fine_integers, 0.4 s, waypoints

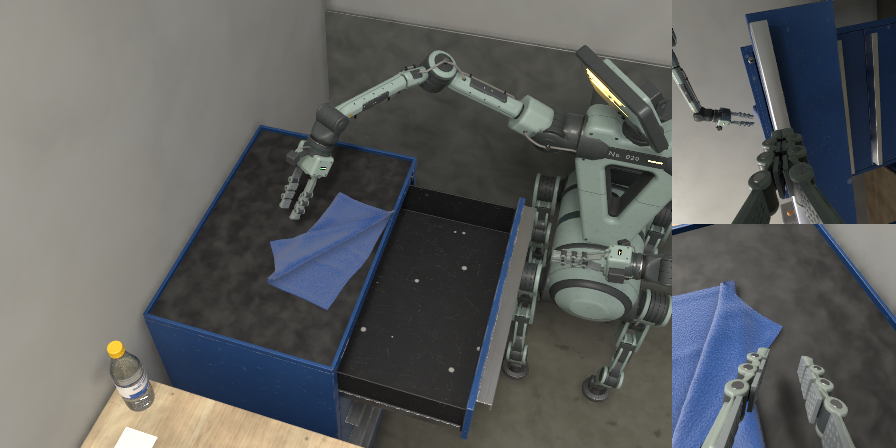R 533 -767 240, 45 -30 -84, -61 -79 -5, 36. L 401 -129 128, 0 -98 -18, 0 18 -98, 0. Camera 1604 -228 1535, -61 -24 -75, -33 94 -4
53337,-76735,24010,27247,-9532,8286,3644,40112,-12881,12806,-29,24074,-20162,0

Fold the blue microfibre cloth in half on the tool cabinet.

54180,-76937,23507,27300,-9477,8262,3643,40106,-12881,12803,-27,24075,-20166,0
